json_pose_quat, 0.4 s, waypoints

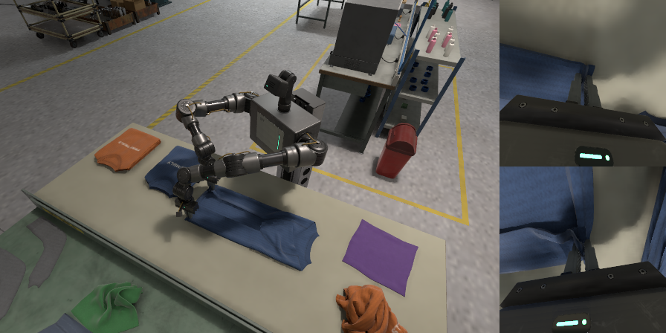R 452 -97 836, -2 5 -100, 49 -87 -5, 9. L 645 4 838, 1 0 -100, 50 -87 1, 8. Base. Camera 854 812 2016, -41 -56 -72, -81 58 2
{"right": {"position": [0.452, -0.097, 0.836], "rotation": [0.025, -0.966, -0.256, 0.003], "gripper": 0.009}, "left": {"position": [0.645, 0.004, 0.838], "rotation": [0.003, 0.966, 0.258, 0.002], "gripper": 0.008}, "base": [0.000, 0.000, 0.000]}

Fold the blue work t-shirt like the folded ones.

{"right": {"position": [0.451, -0.092, 0.834], "rotation": [0.026, -0.966, -0.256, 0.004], "gripper": 0.008}, "left": {"position": [0.642, 0.009, 0.834], "rotation": [0.000, 0.966, 0.258, 0.000], "gripper": 0.006}}
